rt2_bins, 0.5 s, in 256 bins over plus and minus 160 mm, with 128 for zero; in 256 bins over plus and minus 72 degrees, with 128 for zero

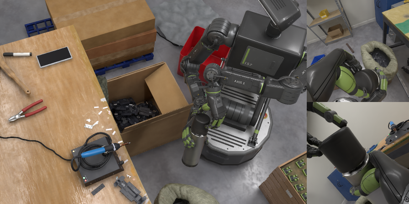R 517 -137 806, 77 64 3, 59 -74 33, 52, tips 9 6 124, 18 76 124, 4 71 126, -13 76 122, -27 88 109. L 473 -138 913, 26 -17 -95, -57 -82 0, 55, tips 14 9 123, 21 -59 125, 4 -62 125, -12 -58 122, -27 -60 109. Camera 1244 -156 2335, -48 -13 -87, -36 93 5

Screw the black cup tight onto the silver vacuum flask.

0 124 132 127 120 135 161 160 127 127 128 128 128 128 128 128 128 129 129 128 128 128 128 125 124 127 149 126 59 151 129 127 128 128 128 128 128 128 127 128 128 128 128 128 128
